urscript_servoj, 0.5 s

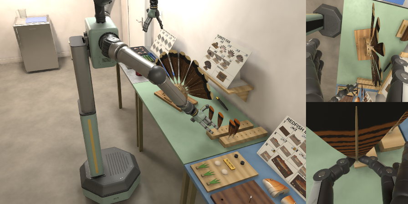R joints 76 61 -129 81 6 -21 -162, 648 -495 105, 74 -9 -67, -9 -100 4, 5, tips 0 -12 144, 23 88 141, 0 10 146, -23 78 145. L joints 151 30 -128 105 -76 48 -17, 479 198 563, 0 0 -100, 99 16 0, 126, tips 0 76 145, 23 -74 147, 0 -74 147, -23 -74 147. Torso joints 939. Base. Camera -143 -1616 1120, 28 79 -54, 95 -32 1
servoj([1.3255, 1.0662, -2.2568, 1.4087, 0.1075, -0.3705, -2.8246]) # right
rq_move(245) # right
set_thumb([0.000, -0.012, 0.144]) # right
set_index([0.023, 0.088, 0.141]) # right
set_middle([0.000, 0.010, 0.146]) # right
set_ring([-0.023, 0.078, 0.145]) # right
servoj([2.6374, 0.5230, -2.2308, 1.8382, -1.3352, 0.8427, -0.3047]) # left
rq_move(0) # left
set_thumb([0.000, 0.076, 0.145]) # left
set_index([0.023, -0.074, 0.147]) # left
set_middle([0.000, -0.074, 0.147]) # left
set_ring([-0.023, -0.074, 0.147]) # left
set_torso([0.939])
set_base([0.000, 0.000, 0.0000])

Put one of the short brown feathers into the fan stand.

servoj([1.3858, 1.0558, -2.2980, 1.6571, 0.1105, -0.6266, -2.9152]) # right
rq_move(255) # right
set_thumb([0.000, -0.006, 0.141]) # right
set_index([0.023, 0.089, 0.140]) # right
set_middle([0.000, 0.001, 0.142]) # right
set_ring([-0.023, 0.079, 0.144]) # right
servoj([2.6382, 0.5217, -2.2309, 1.8362, -1.3362, 0.8441, -0.3062]) # left
set_base([0.000, 0.000, -0.0002])
